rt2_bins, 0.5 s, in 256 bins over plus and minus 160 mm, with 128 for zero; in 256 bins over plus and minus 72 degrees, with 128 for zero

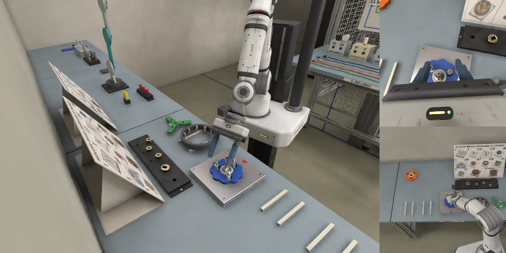R 546 121 96, 62 3 -79, 4 -100 -1, 59. Camera 1033 437 619, -61 -55 -56, -65 76 -4

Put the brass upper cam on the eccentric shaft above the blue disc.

0 135 113 131 127 144 121 160
